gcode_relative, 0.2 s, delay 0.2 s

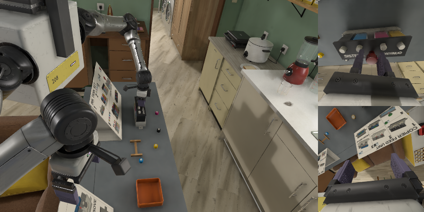R 345 -386 1361, 0 0 -100, 0 -100 0, 94. L 299 391 979, 0 -1 -100, -8 100 -1, 35. Base. Camera 522 -633 1791, -9 78 -62, 98 19 10

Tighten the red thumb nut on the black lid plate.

T2 G91 G1 X0.2 Y0.3 Z0.1 A-0.4 B0.0 C-10.6 S14.1
